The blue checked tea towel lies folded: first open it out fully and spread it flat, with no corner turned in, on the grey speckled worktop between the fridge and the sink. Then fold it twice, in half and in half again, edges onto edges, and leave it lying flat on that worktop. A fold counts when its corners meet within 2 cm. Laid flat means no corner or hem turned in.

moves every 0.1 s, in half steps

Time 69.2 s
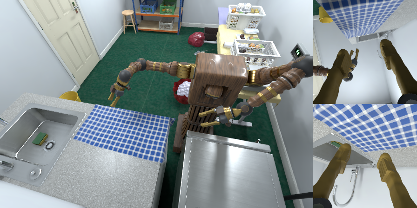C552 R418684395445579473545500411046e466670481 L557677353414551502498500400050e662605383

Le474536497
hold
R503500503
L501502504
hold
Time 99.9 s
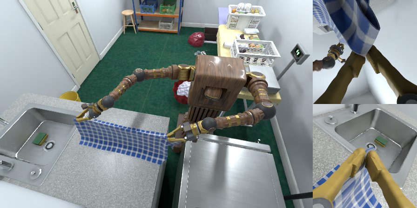C552 R376677360411536471469500595002e465664444 L509676327407533483518500402002e633653359

R472394513496498514500e520476437 L472394498499492511500
R474416512495498512500 L473416500499494509500
R476448510 L476448503498496507500
R478476509498500507500 L478474505497498505500
R480488508 L480486504
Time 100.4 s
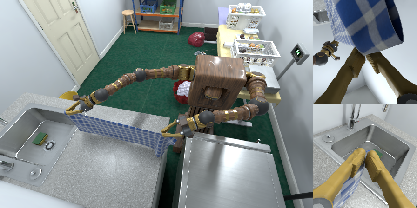C552 R369660361409528468467501594002e467660439 L501659325406527479521500402002e625651363

R486504510501500502500 L488504508
R495522510501500496500 L496522514500498500500
R504544526503504491500 L506544534501502496500
R512560546504506486500 L514558560501508491500e512536484
R514564565505510484500 L520562580501512489500e521532481
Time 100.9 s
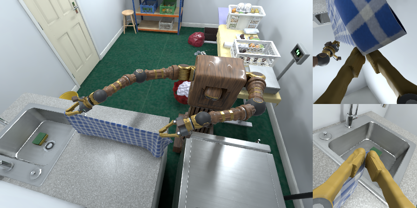C552 R367665363410531470469500595002e467661440 L499664328406529481520500402002e624652363

R514562571505510484500 L520560584501512489500e518526484
R515558569505510484500 L518556580500512487500
R514556567504508484500 L518554578502512487500
R514560571504510484500 L520560584502512487500
R515568577504510486500 L521568590502512487500e505524490
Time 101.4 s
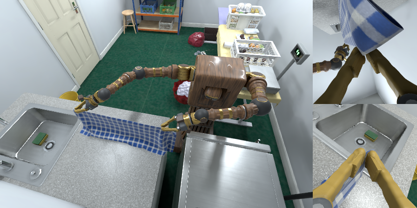C552 R369678376412541477475501597002e464666452 L502677343408537490511500401002e628649362

R517576583504510486500 L521576596500512485500e501524491
R516580587504510486500 L522580600500512485500e499530490
R517582589502510485500 L523584602502512485500e497534490
R517582591504510484500 L524586599502512485500e493536492
R517584591503512482500 L524588599501512483500e488540493
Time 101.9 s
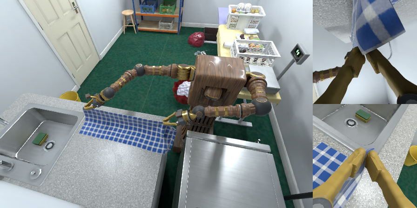C552 R372692391414549484482501598002e463672467 L504691359411545498503500400002e628650362

R518588593503514482500 L523592602499514484500e484538496
R518590593503516482500 L524594604499514482500e479536500
R518592593501518483500 L523594602499516482500
R518578585502514485500 L522582592499512484500
R517562574 L519564576500508487500
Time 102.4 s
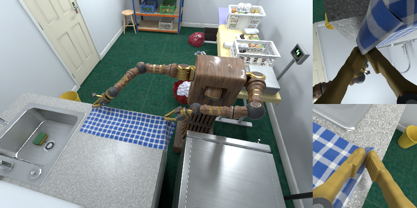C552 R375713412420560494493500600002e466677479 L508711380417556506492500400002e624659361

R513536550 L516540554500502492500
R509518529499502498500
hold
hold
R501500504
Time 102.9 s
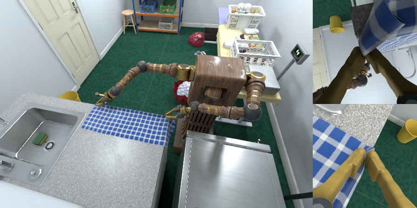C552 R377717418421561496495501600002e467678484 L510716386419559507492500400002e623662361

hold
hold
hold
hold
hold
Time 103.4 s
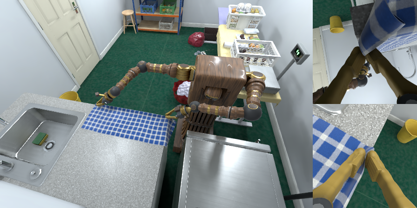C552 R377717418421561496495501600002e467678484 L510716386419559507492500400002e623662361

hold
hold
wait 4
R502500508500500500519 L504504511500502500519
R502500514498502501540 L505504517498502501540
R504500520498502499500 L507504523
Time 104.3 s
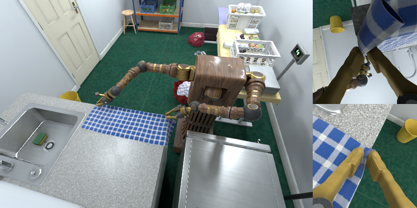C552 R377718419421561496495501600014e467678484 L510716387419558507491500400012e623662361

R508494519498502499500 L511500522498502499500
R514474512 L523486514498502499500
R521450508 L538468507
R528432502 L549454502
R533428498498502499500 L555452496499500498506
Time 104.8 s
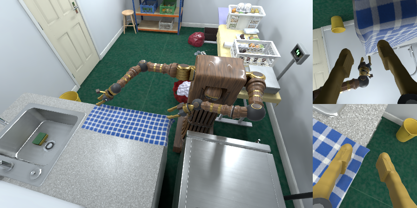C552 R380711421421562496496502600042e468679488 L515712388419558507491499400042e627659360

R535442485491512492500 L566462478501498496500
R537458470483524486503 L578476455500494494512
R541468456478532482500 L588486439502490493500
R542472452475534479500 L592492432501488491506
R542472454474536477500 L594494431501488489500
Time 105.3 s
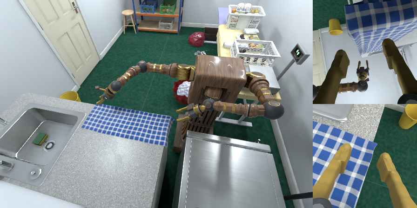C552 R387702415426567500510511599045e466677482 L529706380421561504495499400057e643650357

R542472454474536477500 L591496430501488489500e587466498
R544474451474536477500 L578508413501488489500e573480499
R544474451475536479503 L564524395503488489500e555500496
R544474451475536479500 L553534379500488487500e541518491
R542474452474534477500 L545534381500488487500e531538486
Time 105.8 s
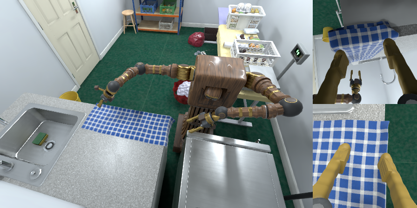C552 R396697403440580504541527587048e464671470 L546708357426567497504501400060e658645357

R544472451474534477500 L533526417e521542485
R544472451474534477500 L519514461
R544474451475536479500
R544476453475536479503 L503502503
R547482454479538479500
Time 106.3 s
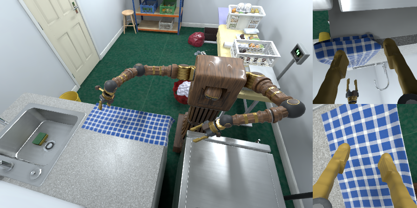C552 R404692393453588501564533570049e463666459 L550711346428569495507501400060e662647356

R549490456485540479500e510476409
R552496457489542478500e513480406
R554500458490542480500
R556500458490544480500
R554500458492544480500
